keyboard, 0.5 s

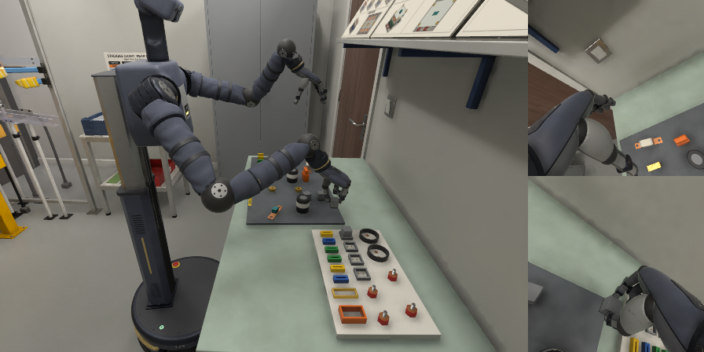R 242 487 782, 0 100 0, 99 0 -12, 11, tips 15 28 124, 16 63 125, 7 45 62, -10 42 56, -22 42 51. L 192 233 1143, 0 100 0, -99 0 -12, 96, tips 15 12 123, 21 -106 124, 4 -106 125, -13 -107 122, -28 -104 102. Base. Camera 572, 0 45 89, 100 0 0

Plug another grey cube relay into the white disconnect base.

R> d12 r13 s102 q3 x11
